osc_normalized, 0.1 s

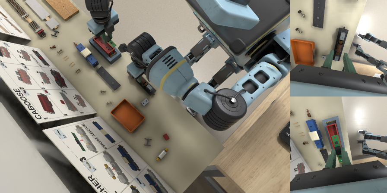R 508 -218 117, 0 0 -100, -99 -16 -1, 17. L 474 -6 82, 0 1 -100, -99 -16 -1, 31. Camera 681 310 888, -19 -28 -94, -83 56 1

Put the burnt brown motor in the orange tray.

[0.000, 0.000, 0.000, 0.000, 0.000, 0.000, 1.00, -0.002, -0.010, -0.057, 0.001, 0.000, -0.006, 0.44]
